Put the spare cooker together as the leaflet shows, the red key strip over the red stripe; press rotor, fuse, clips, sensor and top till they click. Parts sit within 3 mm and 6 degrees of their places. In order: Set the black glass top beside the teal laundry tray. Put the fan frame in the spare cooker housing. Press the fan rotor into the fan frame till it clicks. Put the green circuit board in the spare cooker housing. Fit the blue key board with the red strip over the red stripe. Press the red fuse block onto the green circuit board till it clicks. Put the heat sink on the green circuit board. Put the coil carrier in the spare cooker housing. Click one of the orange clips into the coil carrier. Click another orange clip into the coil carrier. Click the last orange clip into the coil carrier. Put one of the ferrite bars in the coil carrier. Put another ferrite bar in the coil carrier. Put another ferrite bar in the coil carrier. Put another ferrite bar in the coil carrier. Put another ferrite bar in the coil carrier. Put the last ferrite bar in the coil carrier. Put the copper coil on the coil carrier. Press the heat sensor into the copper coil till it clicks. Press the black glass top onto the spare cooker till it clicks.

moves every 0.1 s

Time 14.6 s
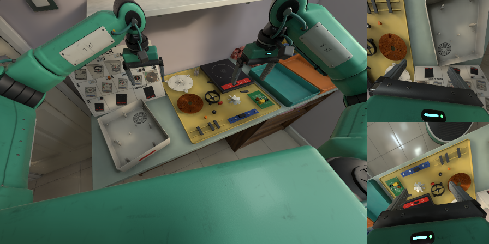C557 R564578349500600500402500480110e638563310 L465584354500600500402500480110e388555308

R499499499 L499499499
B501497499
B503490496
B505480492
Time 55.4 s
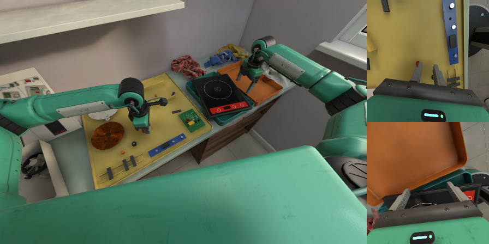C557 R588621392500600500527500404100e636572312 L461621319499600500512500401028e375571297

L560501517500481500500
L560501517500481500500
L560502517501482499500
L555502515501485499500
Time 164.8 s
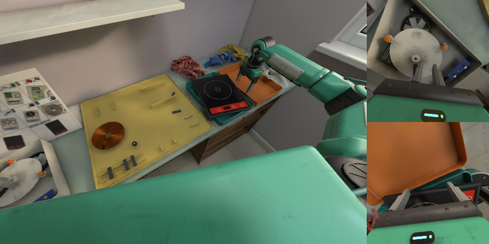C557 R588622393500600500527500404100e636572313 L349618263500600501595500468023e353540174

L554502535500511500500e478517541
L554502534500512500500e478522547
L556502534500511499500
L555501534501511499500
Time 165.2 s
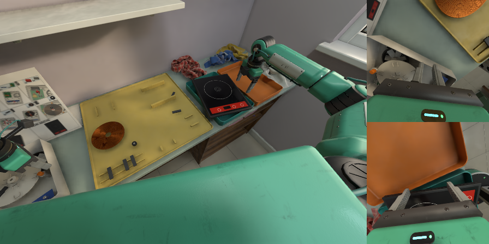C557 R588621393500600500527500404100e636572313 L375618280500600500588500452023e344548193

L555502535500511500500
L555502536500511500500e491531576
L555502536500511499500e498529577
L554501536501512500500e505525578
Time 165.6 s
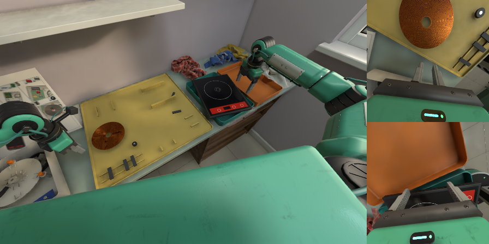C557 R588622393500600500527500404100e636572312 L399620296500600500578500438023e340562224

L554501535501512500500e512527577
L554501535500511500500e520523578
L555502535500511499500
L555501535500511499500
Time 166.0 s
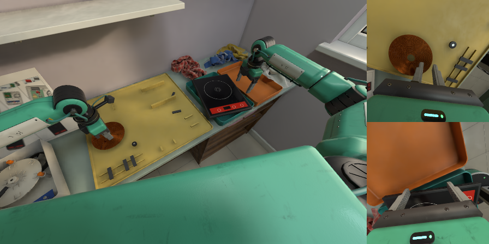C557 R588622393500600500527500404100e636572312 L423621312500600500566500425023e347572258

L555502535500511500500
L555502535501511500500
L555501535501512499500
L555501535501512499500
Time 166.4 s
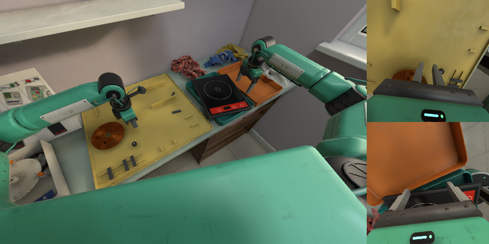C557 R588622392500600500527500404100e636572312 L447621327500600500552500415023e365577285

L554502535501511500500
L553501535501511500500
L553500535501511499500
L551501533501511499500
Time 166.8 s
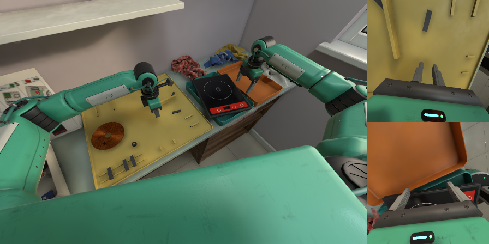C557 R588622392500600500527500404100e635572312 L471622343500600500537500407023e387578304

L546503529501509500500
L539505526501505500500
L529511520501502499500
L519517514501501499500
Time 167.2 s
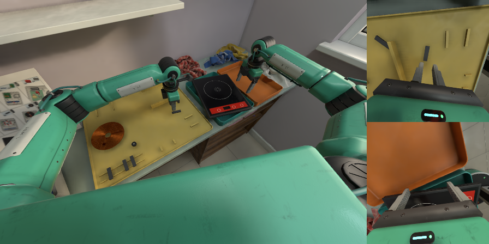C557 R588622392500600500527500404100e635572312 L488625355500600500528500404023e405578313

L509518508
L502516502
L499510499
hold
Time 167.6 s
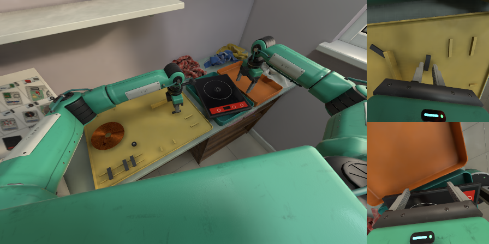C557 R588622392500600500527500404100e635572312 L491632357500600500528500404023e408581313

hold
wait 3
L498499499
hold
hold
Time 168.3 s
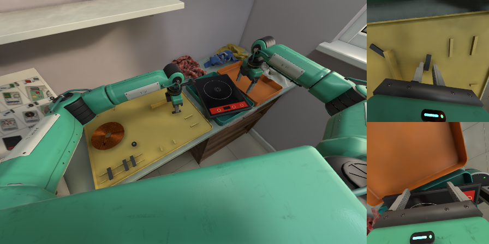C557 R588622392500600500527500404100e635572312 L491632357500600500528500404023e408581313

L499503499
L499508500
L499511500500499500500
L499510500
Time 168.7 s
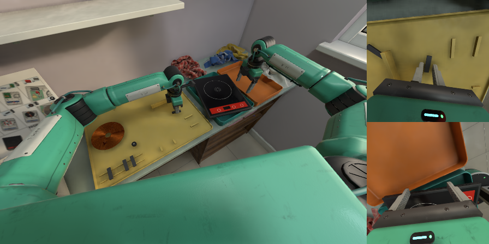C557 R588622392500600500527500404100e635572312 L491635357500600500528500404023e408583313

L499507499
L499505499
hold
hold
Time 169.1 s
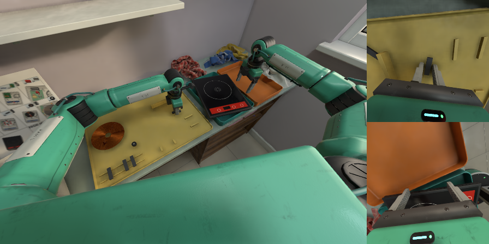C557 R588622392500600500527500404100e635572312 L491638357500600500529500404023e408584313

L500499499500500500476
hold
hold
hold
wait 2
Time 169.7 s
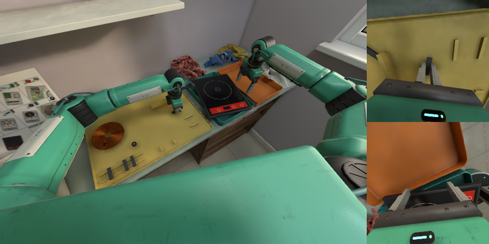C557 R588622392500600500527500404100e635572312 L491638357500600500529500404012e409584313

L499491498
L499482498
L498474498
L495471497
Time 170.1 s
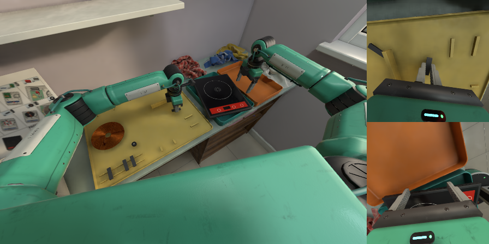C557 R588622392500600500527500404100e635572312 L491632357500600500529500404012e408581313

L483474491
L469481483500498500500
L455488476500494499500
L446493471500490500500
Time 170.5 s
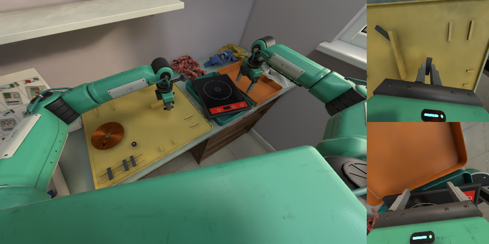C557 R588622392499600500527500404100e635572312 L481624352501600501531501405012e395577309

L442495469499488500500
L442496469499487500500
L442497469499487500500
L443498469499488500500
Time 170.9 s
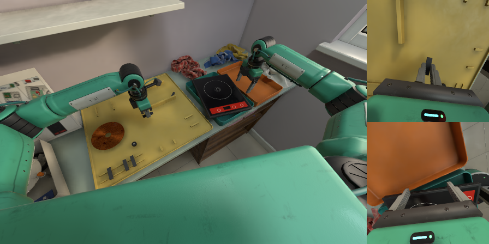C557 R588622392500600500527500404100e636572312 L454622338501600501550500413012e372577293

L443498468499488501500
L443497468500488501500
L443497469500488500500
L442497468499487500500
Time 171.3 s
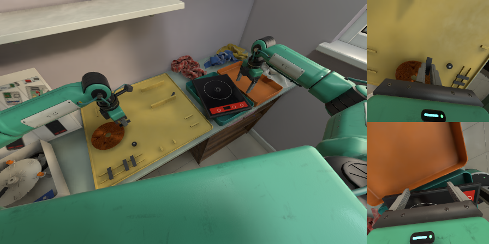C557 R588622392500600500527500404100e636572312 L429621324501600501564501423012e353574270

L442497468499487500500
L443497469500488500500
L443497469500488500500
L442496469500488501500
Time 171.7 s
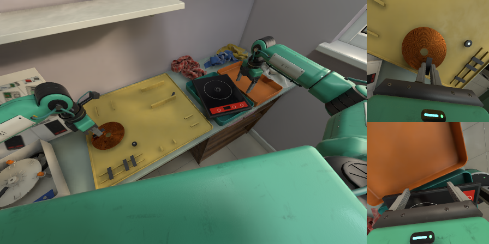C557 R588622392500600500527500404100e636572312 L405619311501600501578500437012e342568241

L442497469499488501500
L444497469499488500500
L443497469500488500500
L443497469500488500500
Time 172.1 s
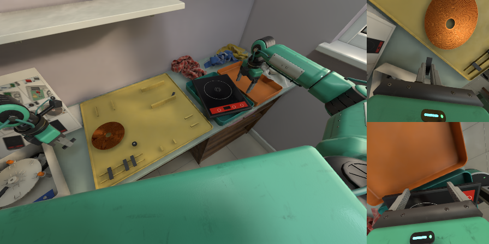C557 R588622393500600500527500404100e636572312 L380618298500600501588500452012e340558213

L444497468500488500500
L446498469500488501500
L451499473500490501500e509486466
L457501476500492500500
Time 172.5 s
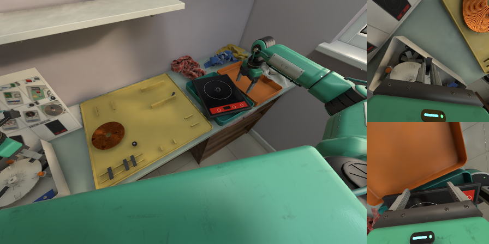C557 R588622393500600500527500404100e636572313 L356618285500600501595500468012e344548193

L463506480500495500500
L471512484
L483516491
L493516496
